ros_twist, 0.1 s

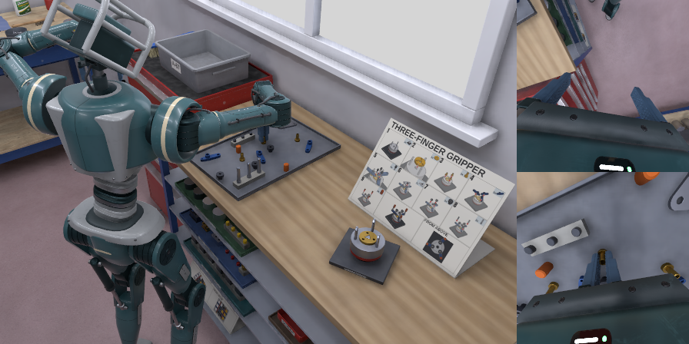R 558 -267 31, 0 0 -100, 80 -60 0, 11. L 331 249 286, 0 0 -100, -42 91 0, 110. Base. Camera -896 -809 1023, 75 29 -60, 36 -93 -1

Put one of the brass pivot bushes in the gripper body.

right_twist: {linear: {x: -0.003, y: -0.002, z: 0.039}, angular: {x: 0.00, y: 0.00, z: 0.00}}
right_gripper: {position: 0.000}
left_twist: {linear: {x: 0.000, y: 0.000, z: 0.000}, angular: {x: 0.00, y: 0.00, z: 0.00}}
left_gripper: {position: 0.110}
cmd_vel: {linear: {x: 0.000, y: 0.000}, angular: {z: 0.00}}
